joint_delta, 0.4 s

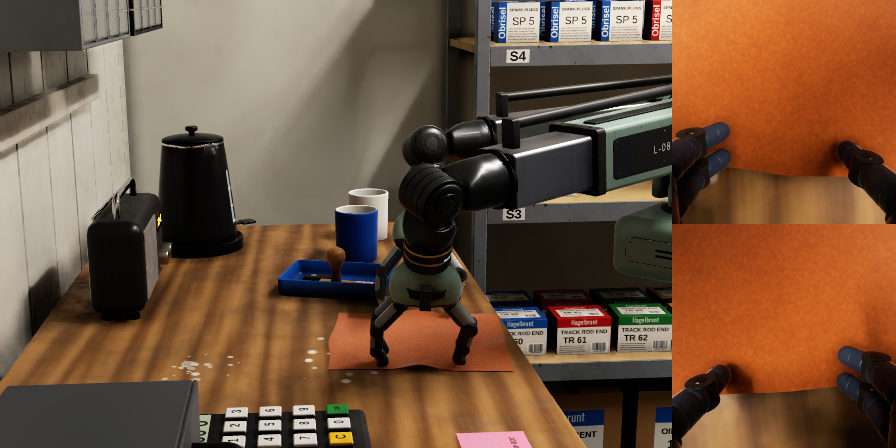R joints -57 86 254 19 -78 15, 375 465 900, -18 30 -94, 78 62 5, 84, tips 0 -51 145, 12 50 147, -12 50 147. L joints 75 85 116 17 -95 -37, 247 627 899, 24 -24 -94, -78 -62 -4, 84, tips 0 51 146, 12 -50 146, -12 -50 146. Torso joints 663. Camera -524 1639 1365, 66 -72 -22, -74 -67 -1

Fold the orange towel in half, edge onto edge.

R500498501500502500501t500500500i500500500m500500500 L501498499501503498501t500501500i500500500m500500501
